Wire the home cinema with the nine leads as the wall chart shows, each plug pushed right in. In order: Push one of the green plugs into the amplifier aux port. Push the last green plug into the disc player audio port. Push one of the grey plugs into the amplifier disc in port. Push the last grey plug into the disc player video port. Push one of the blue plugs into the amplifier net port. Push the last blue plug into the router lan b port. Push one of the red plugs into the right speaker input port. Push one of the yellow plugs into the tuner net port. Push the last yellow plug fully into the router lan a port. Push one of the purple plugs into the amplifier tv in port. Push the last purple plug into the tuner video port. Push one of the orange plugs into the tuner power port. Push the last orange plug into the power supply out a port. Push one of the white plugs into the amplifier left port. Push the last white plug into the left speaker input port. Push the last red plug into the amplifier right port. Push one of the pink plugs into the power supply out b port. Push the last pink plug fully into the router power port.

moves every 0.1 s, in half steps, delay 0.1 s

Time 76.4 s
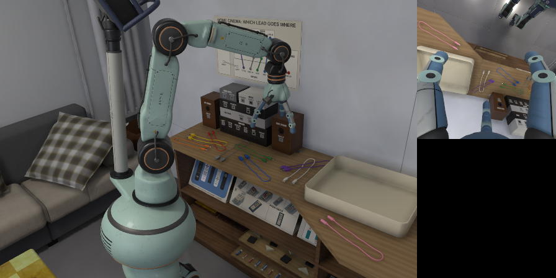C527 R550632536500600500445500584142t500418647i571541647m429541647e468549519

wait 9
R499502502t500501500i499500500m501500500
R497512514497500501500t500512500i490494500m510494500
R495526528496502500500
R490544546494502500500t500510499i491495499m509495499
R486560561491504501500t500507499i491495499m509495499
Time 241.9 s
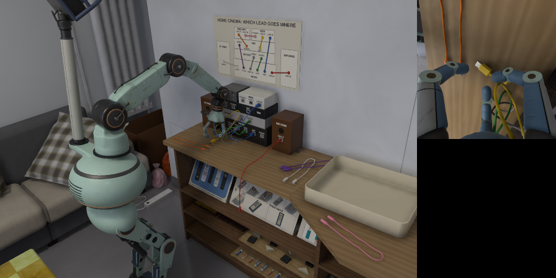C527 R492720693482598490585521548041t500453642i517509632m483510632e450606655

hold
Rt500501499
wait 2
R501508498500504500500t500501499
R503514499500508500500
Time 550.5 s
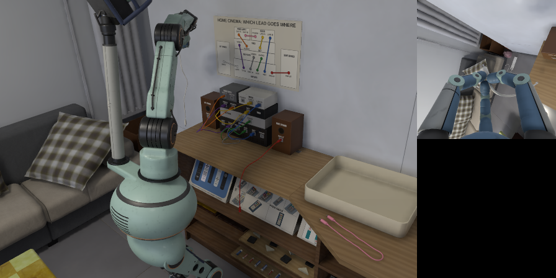C527 R450600731468561572525579444003t500491646i508505637m490502637e457564600

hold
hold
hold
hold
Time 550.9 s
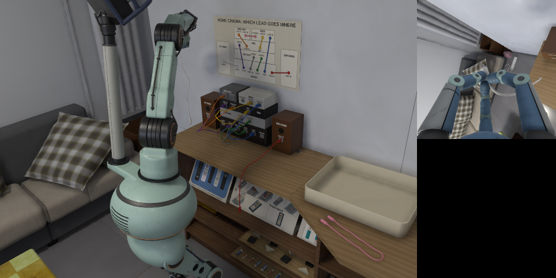C527 R450600731468561572525579444003t500491646i508505637m490502637e457564600

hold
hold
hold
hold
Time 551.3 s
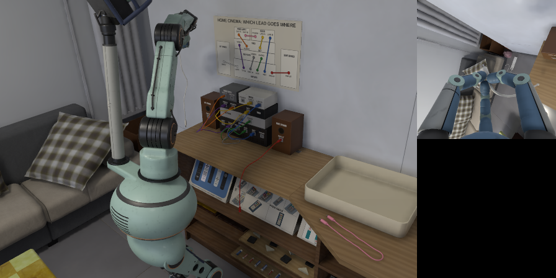C527 R450600731468561572525579444003t500491646i508505637m490502637e457564600

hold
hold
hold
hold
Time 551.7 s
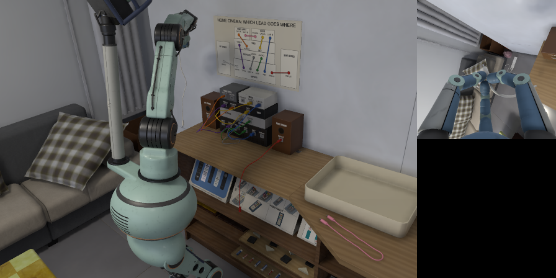C527 R450600731468561572525579444003t500491646i508505637m490502637e457564600

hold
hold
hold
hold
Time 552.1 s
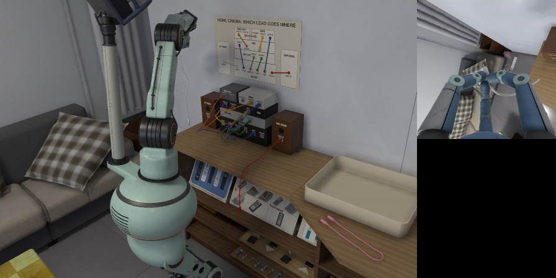C527 R450600731468561572525579444003t500491646i508505637m490502637e457564600

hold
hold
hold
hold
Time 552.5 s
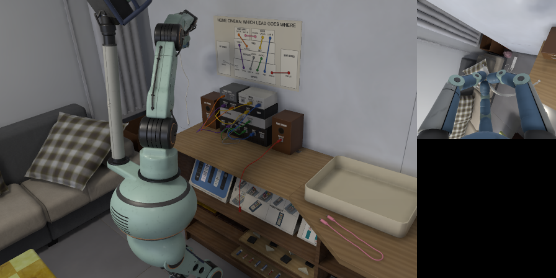C527 R450600731468561572525579444003t500491646i508505637m490502637e457564600

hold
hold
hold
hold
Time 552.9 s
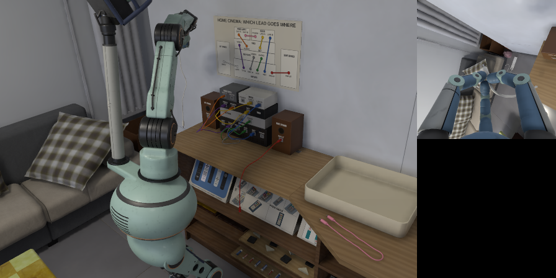C527 R450600731468561572525579444003t500491646i508505637m490502637e457564600

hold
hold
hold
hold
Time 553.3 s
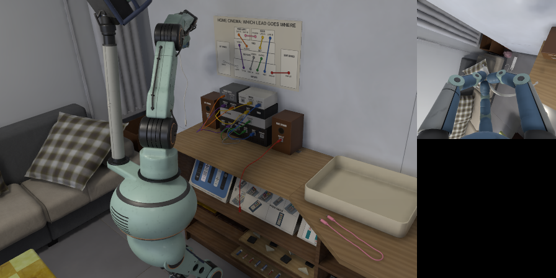C527 R450600731468561572525579444003t500491646i508505637m490502637e457564600

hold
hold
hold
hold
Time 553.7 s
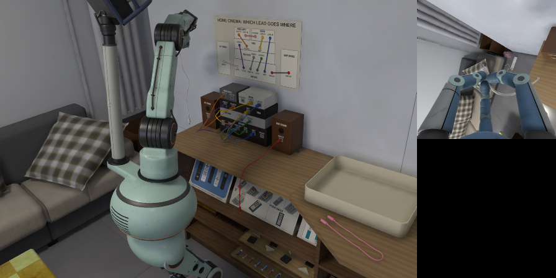C527 R450600731468561572525579444003t500491646i508505637m490502637e457564600

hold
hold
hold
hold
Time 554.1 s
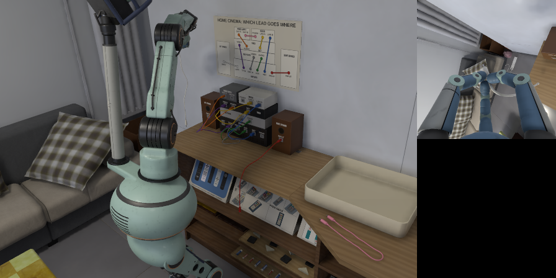C527 R450600731468561572525579444003t500491646i508505637m490502637e457564600

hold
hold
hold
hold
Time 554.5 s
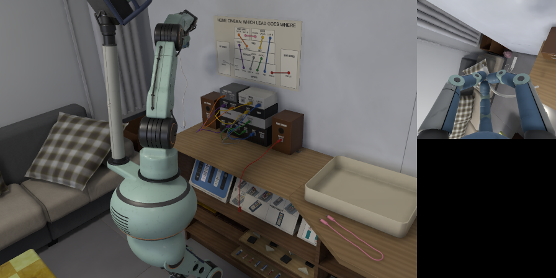C527 R450600731468561572525579444003t500491646i508505637m490502637e457564600

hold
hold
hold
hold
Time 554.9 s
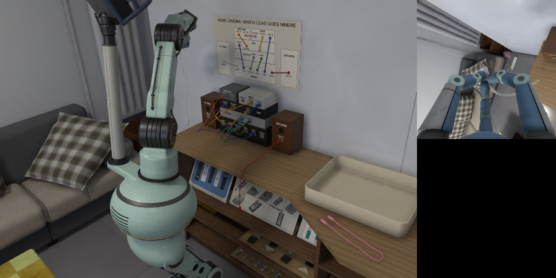C527 R450600731468561572525579444003t500491646i508505637m490502637e457564600

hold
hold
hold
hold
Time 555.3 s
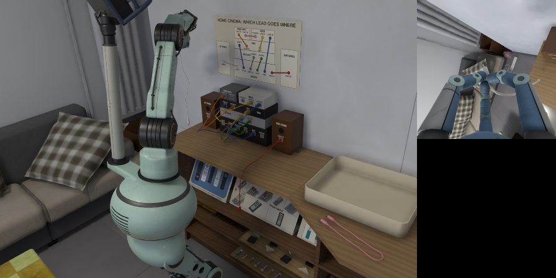C527 R450600731468561572525579444003t500491646i508505637m490502637e457564600

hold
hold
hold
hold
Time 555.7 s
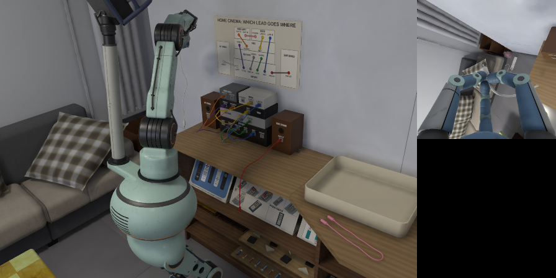C527 R450600731468561572525579444003t500491646i508505637m490502637e457564600

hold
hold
R502512494496502500500
R503528488493502501500
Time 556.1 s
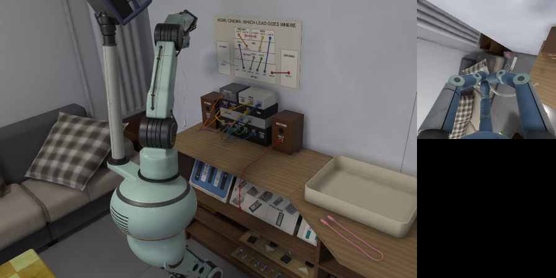C527 R450600731468561572525579444003t500491646i508505637m490502637e457564600

R504546480490502503500
R504560474488502502500
R504574465487506501500
R500582457488508502500
